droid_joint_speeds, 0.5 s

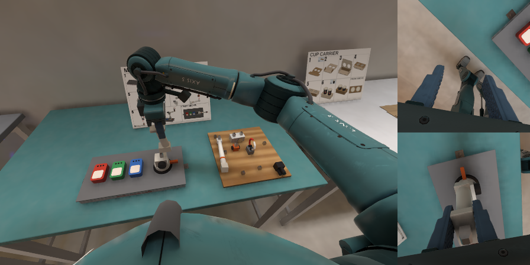R joints 84 4 -78 76 -99 100 -19, 475 44 206, 0 -1 -100, -100 0 0, 26. L joints 99 95 -87 123 96 -101 59, 310 420 248, 0 0 -100, 52 -85 0, 55. Torso joints 484. Base. Head -10 45. Camera 110 -13 552, 70 -12 -71, -17 -99 0

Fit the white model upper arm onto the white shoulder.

[-0.01, -0.11, -0.03, -0.11, -0.02, -0.03, 0.01, 0.79, 0.00, 0.00, 0.00, 0.00, 0.00, 0.00, 0.00, 0.50, 0.000, 0.000, 0.000, 0.000, 0.00, 0.00]
